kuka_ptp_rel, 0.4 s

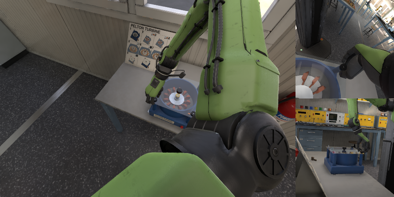R joints -60 133 107 28 42, 372 -295 176, 5 -9 -99, -17 98 -10, 30, tips 15 24 124, 24 69 125, 6 69 125, -10 40 66. Torso joints 747. Base. Head -37 57. Camera 106 -42 748, 43 -33 -84, -61 -80 0

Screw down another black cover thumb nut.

PTP_REL {A1 -0.02, A2 -0.03, A3 -0.05, A4 0.05, A5 -0.03}
GRIP(18.4)
SET_thumb({thumb_x 0.1, thumb_y 2.6, thumb_z 0.0})
SET_index({index_x 0.0, index_y -6.4, index_z 0.0})
SET_middle({middle_x 0.0, middle_y -3.7, middle_z -0.4})
